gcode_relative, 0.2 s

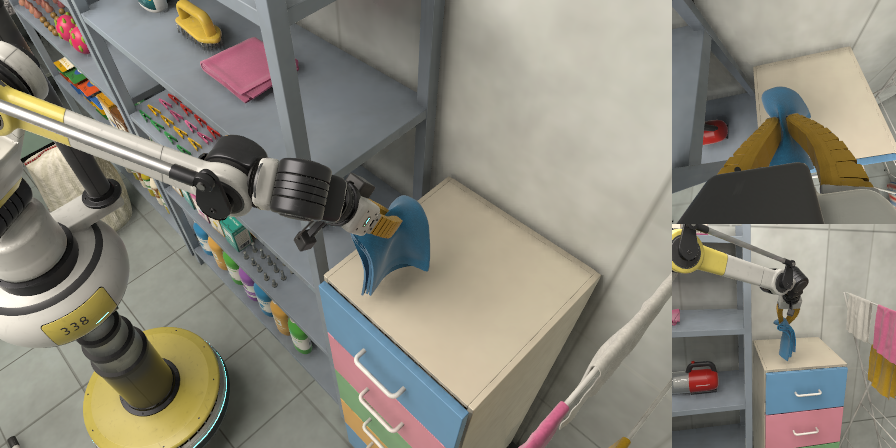R 600 501 1203, 0 62 -79, 100 0 0, 8. Camera 1016 84 1927, -51 37 -78, 67 74 -8

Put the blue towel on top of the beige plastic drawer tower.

G91 G1 X1.7 Y-0.2 Z-3.8 A0.0 B0.0 C0.0 S6.7
